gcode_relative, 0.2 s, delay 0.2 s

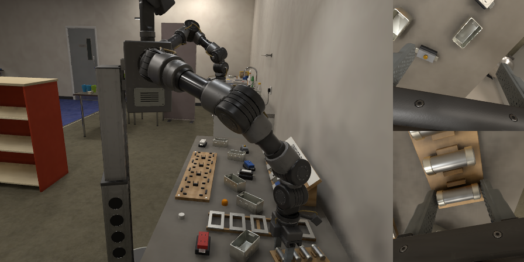R 423 -608 21, 0 0 -100, -7 -100 0, 57. L 501 386 318, 0 0 -100, 0 100 0, 110. Base. Camera 8 -1212 619, 20 94 -29, 98 -21 2

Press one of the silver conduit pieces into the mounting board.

T1 G91 G1 X0.1 Y0.0 Z5.9 A0.0 B0.0 C0.0 S42.0
